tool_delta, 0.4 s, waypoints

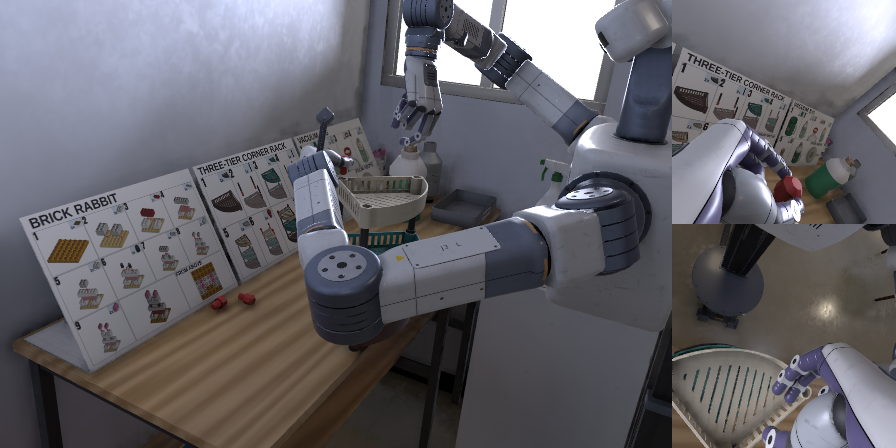R 143 229 1103, -42 85 33, 45 51 -73, 30, tips 15 24 124, 24 69 125, 6 70 125, -10 40 66, -22 39 60. L 31 312 1168, 66 20 73, 75 -3 -67, 10, tips 15 -28 124, 15 -63 126, 7 -45 63, -10 -43 55, -22 -42 50. Camera 659, 2 36 93, 100 -6 0

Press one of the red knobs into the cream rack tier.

R500500500500500500501t500500500m500501500r500500500l500500500 L495500501500497502490t502486497i502513496m500499501r500500500l500500500
